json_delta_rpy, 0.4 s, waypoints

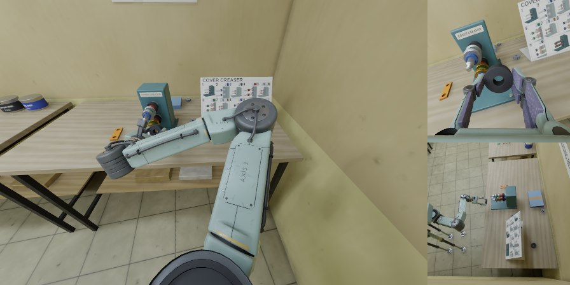R 762 125 158, 93 -21 -31, -29 -92 -27, 52. Base. Head -12 40. Camera 239 -17 507, 75 -15 -64, -20 -98 0

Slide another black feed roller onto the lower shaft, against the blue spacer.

{"arm": {"position": {"x": 0.6, "y": 25.4, "z": -40.9}, "rotation": {"roll": -12.1, "pitch": -8.4, "yaw": 5.3}, "grip": 0.35}}
